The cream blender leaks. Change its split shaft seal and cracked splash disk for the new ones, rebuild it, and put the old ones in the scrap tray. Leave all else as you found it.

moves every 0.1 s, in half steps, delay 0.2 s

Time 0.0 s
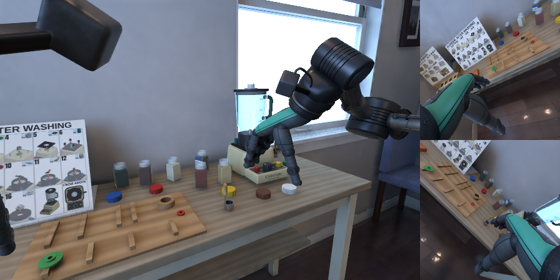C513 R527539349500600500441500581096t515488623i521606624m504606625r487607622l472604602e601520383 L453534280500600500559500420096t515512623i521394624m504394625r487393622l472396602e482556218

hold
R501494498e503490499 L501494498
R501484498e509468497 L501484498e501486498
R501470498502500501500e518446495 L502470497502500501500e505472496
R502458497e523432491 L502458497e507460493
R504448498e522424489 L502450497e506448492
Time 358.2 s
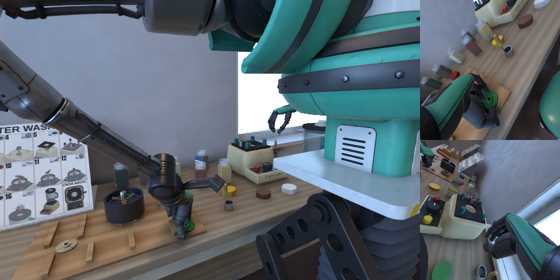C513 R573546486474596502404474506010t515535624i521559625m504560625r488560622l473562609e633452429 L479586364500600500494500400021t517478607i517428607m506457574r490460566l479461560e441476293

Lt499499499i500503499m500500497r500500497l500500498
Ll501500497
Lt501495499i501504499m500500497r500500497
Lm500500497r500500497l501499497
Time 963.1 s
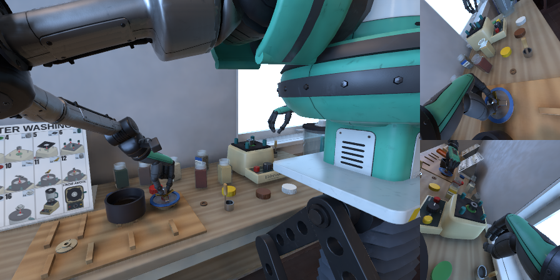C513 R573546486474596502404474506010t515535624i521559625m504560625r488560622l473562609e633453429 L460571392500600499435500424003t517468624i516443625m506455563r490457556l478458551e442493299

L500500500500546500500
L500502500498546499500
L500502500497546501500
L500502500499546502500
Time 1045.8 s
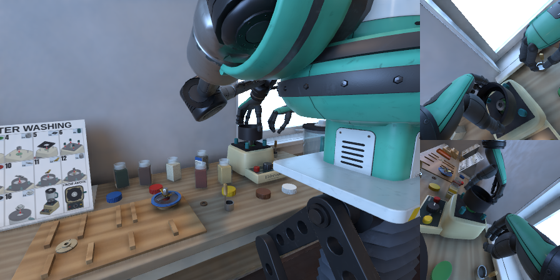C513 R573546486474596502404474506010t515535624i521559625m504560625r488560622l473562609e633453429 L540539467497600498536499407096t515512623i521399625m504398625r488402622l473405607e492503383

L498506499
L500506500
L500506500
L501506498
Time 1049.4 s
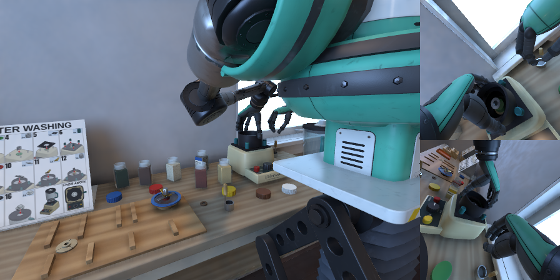C513 R573546486474596502404474506010t515535624i521559625m504560625r488560622l473562609e634453428 L540546467497600498536499407096t516514622i521397625m504397625r488401622l473405607e493506381

Lt500505498i500493497m500493498r500490498l500491495
Lt499508495i500490495m500489495r500486495l500488493
Lt499504497i500489494m500493496r500489496
hold
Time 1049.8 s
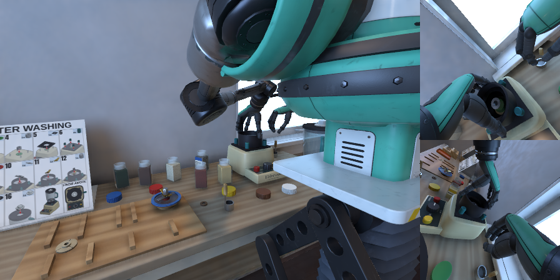C513 R573546486474596502404474506010t515535624i521559625m504560625r488560622l473562609e633453429 L540546467497600498536499407096t516521620i521392623m504389623r488391619l473397603e493506381

Li500494497l499496497
Lt500499499l499496497
Li500497498
hold
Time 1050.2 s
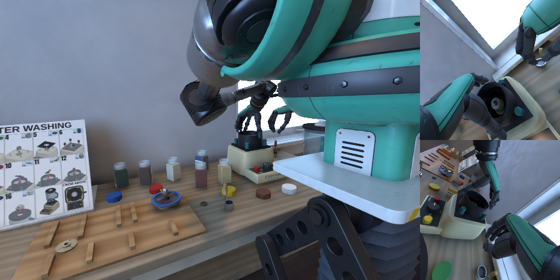C513 R573546486474596502404474506010t515535624i521559625m504560625r488560622l473562609e634453428 L540546467497600498536499407096t515521619i521386621m504386621r488385617l473393600e493506381

Ll499496497
hold
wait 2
L500492500
L498482499
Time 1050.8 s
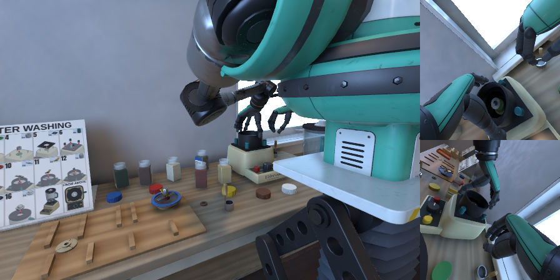C513 R573546486474596502404474506010t515535624i521559625m504560625r488560622l473562609e634453428 L540546467497600498536499407096t515520618i521387621m504386620r488385617l472389598e493506381

L491468492l500499499
L479460478500502500500
L460470460500506500500
L442488443499512497500
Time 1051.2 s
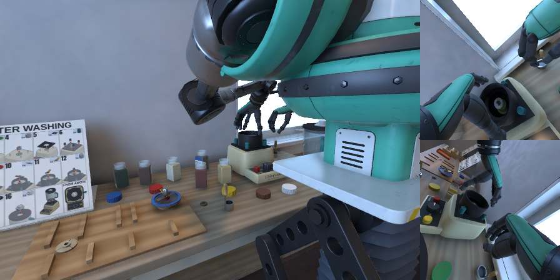C513 R573546486474596502404474506010t515535624i521559625m504560625r488560622l473562609e634453428 L538541465497600498536500407096t515520618i521387621m504386620r488385617l472390598e490505381

L432502436499514497500l499497498
L431508435498514499500e414514441
L431510438498514499500
L430510440498514499500
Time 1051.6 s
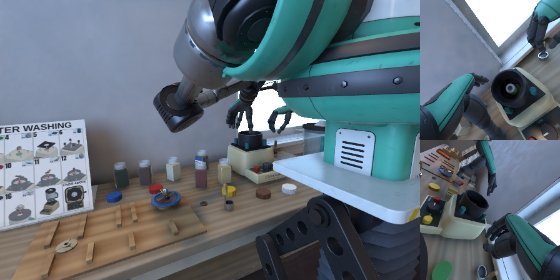C513 R573546486474596502404474506010t515535624i521559625m504560625r488560622l473562609e633453429 L526540453498600499528500404096t515520618i521387621m504386620r488385617l472389597e474509371

L430508440498514499500
L430508440498512499500
L433510439499512497500
L433508439501512498500e437482415
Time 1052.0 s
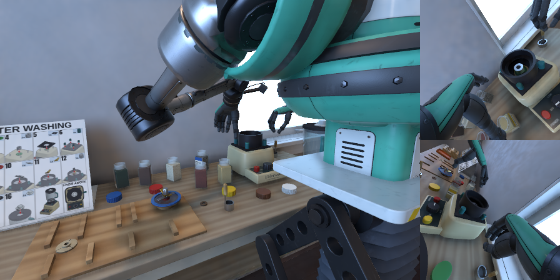C513 R573546486474596502404474506010t515535624i521559625m504560625r488560622l473562609e634453429 L512541441498600499518500402096t515520618i521387621m504386620r488385617l472388597e459510356

L434508437500512500500
L434508437498512499500
L435510439499514497500
L434510440499514497500
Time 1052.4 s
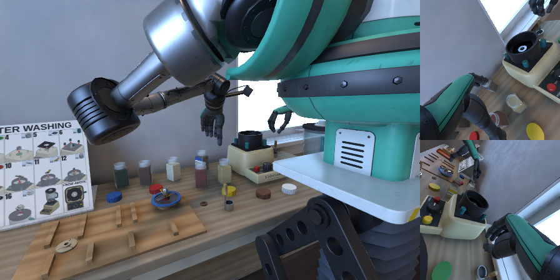C513 R573546486474596502404474506010t515535624i521559625m504560625r488560622l473562609e633453429 L499543428499600500510500400096t515520618i521387621m504386620r488385617l472388597e447506338

L436516441498514499500
L438524442500514500500
L440534442500514500500
L440540442498516499500
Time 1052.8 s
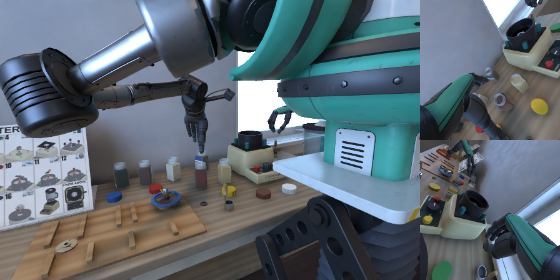C513 R573546486474596502404474506010t515535624i521559625m504560625r488560622l473562609e634453428 L486547416500600500500500400096t515520618i521387621m504386620r488385617l472388597e440497319

L440544442498516499500
L440546442500516500500
L440546442500516500500
L442544443498516499500
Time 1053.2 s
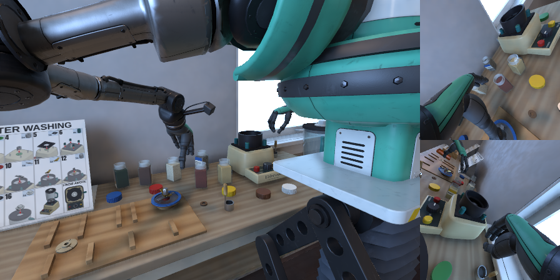C513 R573546486474596502404474506010t515535624i521559625m504560625r488560622l473562609e634453429 L472556403500600500487500401096t515520618i521387621m504386620r488385617l472388597e439486304

L446538451500514500500
L455532459500510500500
L469522471500508500500
L483514483
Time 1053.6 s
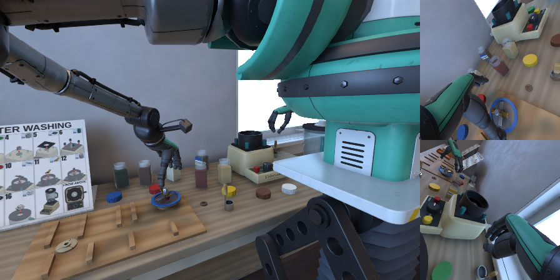C513 R573546486474596502404474506010t515535624i521559625m504560625r488560622l473562609e634453428 L462564393500600500478500402096t515520618i521387621m504386620r488385617l472388597e439477297

L493506493
L499502497
hold
hold
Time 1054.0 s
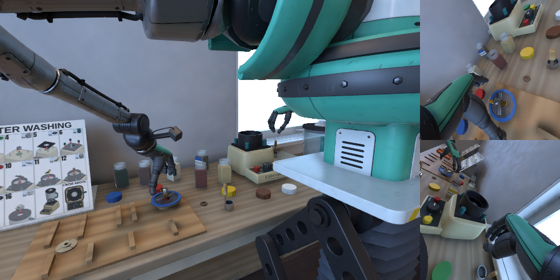C513 R573546486474596502404474506010t515535624i521559625m504560625r488560622l473562609e634453428 L461565392500600500477500403096t515520618i521387621m504386620r488385617l472388597e440476296

L500500500
hold
Lt500499501i501499499m500500501r500502500
Lt500497503i502503501m501502502r500523503l501509505
Lt500493504i502505502m502505503r500555492l503539510
Lt500493504i502503502m502507504r502567462l506566490
Lr502544451l506558463
Lr502516465l506528455
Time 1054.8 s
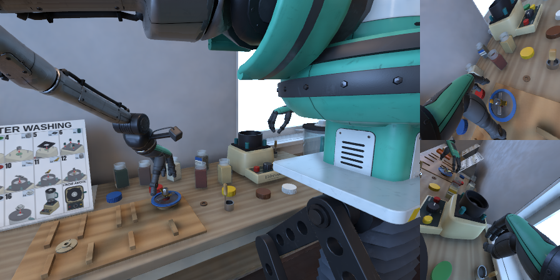C513 R573546486474596502404474506010t515535624i521559625m504560625r488560622l473562609e633453429 L461565392500600500477500403096t515516621i523395624m505389623r487430615l473417607e440476296

Ll502506476
Lm500501500
Lr500500498l500500498
Lr500500498l500500498
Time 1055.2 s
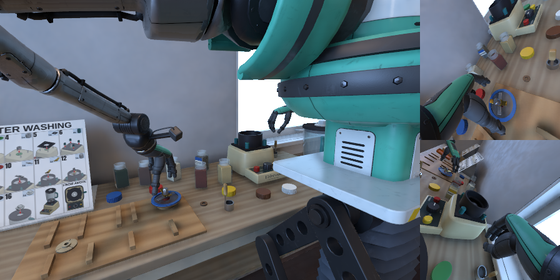C513 R573546486474596502404474506010t515535624i521559625m504560625r488560622l473562609e633453429 L461565392500600500477500403096t515512623i524394624m506394625r490460570l479462563e440476296

Lr500500498l500500498
Lr500500498
Lr500500498l500500499
Ll500499499
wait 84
Lt500491502i500509502m500504500
Lt500485502i500515502m500510500
Lt500485501i500515501m500512500
Lt500489500i500510500m500512500
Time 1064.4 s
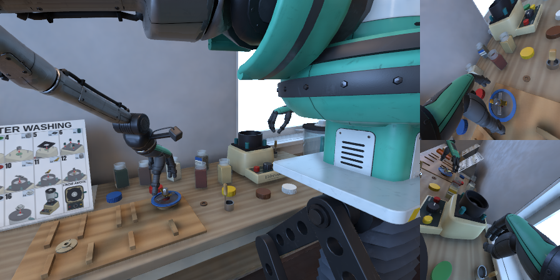C513 R573546486474596502404474506010t515535624i521559625m504560625r488560622l473562609e634453428 L461565392500600500477500403094t515507624i524400625m506396625r490460567l479461560e440476296

Lt500491500i500510500m500512500
Lt500488500i500510500m500512500
Lt500489500i500510500m500512500
Lt500491500i500511500m500512500
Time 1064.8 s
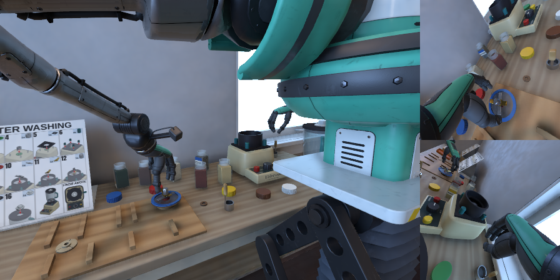C513 R573546486474596502404474506010t515535624i521559625m504560625r488560622l473562609e634453428 L461565392500600500477500403062t515491625i523416626m506413625r490460567l479461560e440476296

Lt500491500i500512500m500512500
Lt500491500i500506500m500511500
Lt500496500i500505500m500505500
Lt500496500m500503500
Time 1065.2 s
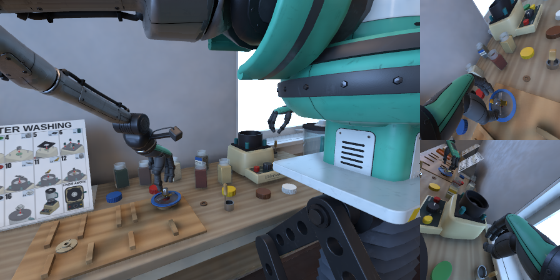C513 R573546486474596502404474506010t515535624i521559625m504560625r488560622l473562609e634453428 L461565392500600500477500403034t515479625i524430626m506429625r490460567l479461560e440476296

Lt500495499i500505499m500503499r500499499l500500499
Lt500497500i500501500m500501500l501500500
Lt500499500l501500500
Li500499500
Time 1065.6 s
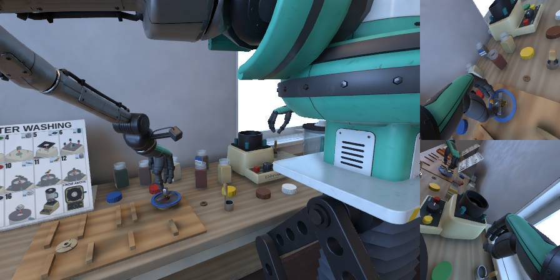C513 R573546486474596502404474506010t515535624i521559625m504560625r488560622l473562609e634453428 L461565392500600500477500403023t515473624i524435625m506434625r490460566l479461559e440476296

L501502498
L503504499
L503508499
L502508501
L501510498
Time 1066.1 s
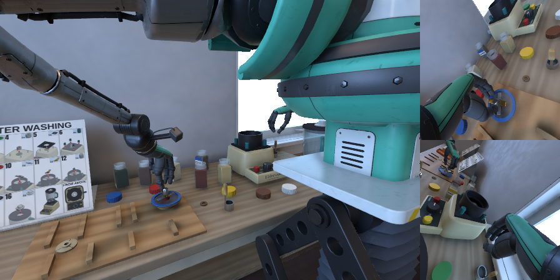C513 R573546486474596502404474506010t515535624i521559625m504560625r488560622l473562609e634453428 L461566392500600500477500403024t515472625i524434625m506433625r490459566l479461559e439476297

L500508500
L500508500
L500508500
L500510500
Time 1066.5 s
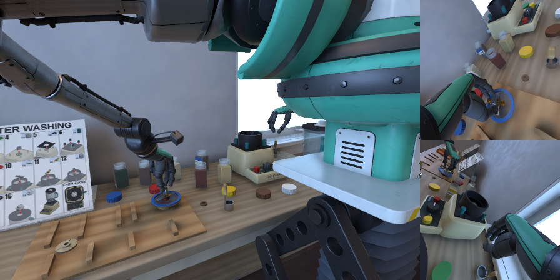C513 R573546486474596502404474506010t515535624i521559625m504560625r488560622l473562609e634453428 L461568392500600500477500403024t515472625i524434625m506433625r490459566l479461559e439478297

L500510500
L502510501
L500508500
L500506500
